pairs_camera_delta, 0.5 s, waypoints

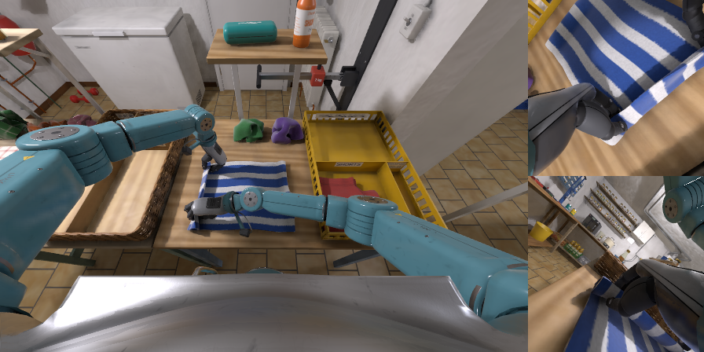R -219 134 577, -55 45 70, -84 -30 -46, 2, tips 16 40 123, 21 56 125, 4 58 125. L -217 -31 683, -59 44 68, -81 -32 -49, 1, tips 16 -37 124, 22 -53 125, 4 -53 124. Base. Head 0 57. Camera 580, 0 -54 -84

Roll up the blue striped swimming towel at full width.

R: position x=+3 y=-2 z=-1 rotation rx=+0.0 ry=+11.3 rz=-6.9 grip=-2 thumb thumb_x=+0 thumb_y=+1 thumb_z=-1 index index_x=+0 index_y=-2 index_z=-1 middle middle_x=+0 middle_y=-1 middle_z=+0 | L: position x=+2 y=-1 z=+0 rotation rx=+0.0 ry=+13.0 rz=-8.5 grip=+8 thumb thumb_x=-1 thumb_y=+2 thumb_z=+0 index index_x=-1 index_y=-7 index_z=+0 middle middle_x=+1 middle_y=-5 middle_z=+1
